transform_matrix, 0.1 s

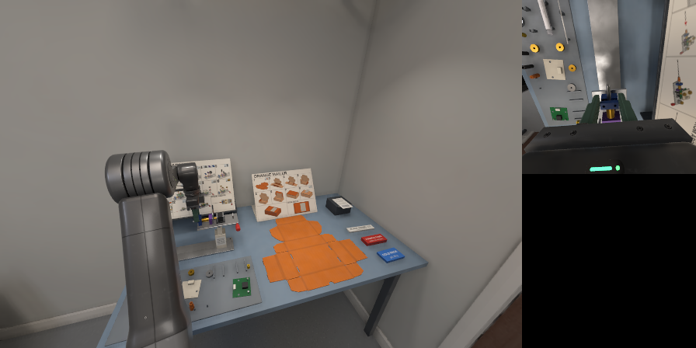R 606 -244 204, 0 0 -100, 91 -41 0, 33. Camera -96 -59 707, 71 -58 -40, -63 -78 0
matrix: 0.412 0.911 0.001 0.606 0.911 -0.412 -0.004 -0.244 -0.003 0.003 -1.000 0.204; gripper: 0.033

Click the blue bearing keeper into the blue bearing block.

matrix: 0.412 0.911 0.002 0.606 0.911 -0.412 -0.004 -0.244 -0.003 0.003 -1.000 0.199; gripper: 0.023
